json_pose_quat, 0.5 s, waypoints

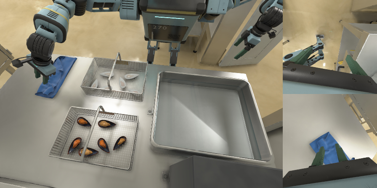R 652 -589 989, 18 -48 -86, -42 -83 37, 36. L 265 419 955, -4 -21 -98, 98 -19 0, 110. Camera 987 -37 1514, -52 -9 -85, -15 99 -1
{"right": {"position": [0.652, -0.589, 0.989], "rotation": [0.227, 0.945, -0.188, 0.143], "gripper": 0.036}, "left": {"position": [0.265, 0.419, 0.955], "rotation": [0.071, 0.766, 0.633, -0.082], "gripper": 0.110}}

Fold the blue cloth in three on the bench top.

{"right": {"position": [0.577, -0.620, 1.010], "rotation": [0.122, 0.988, -0.058, 0.075], "gripper": 0.043}}
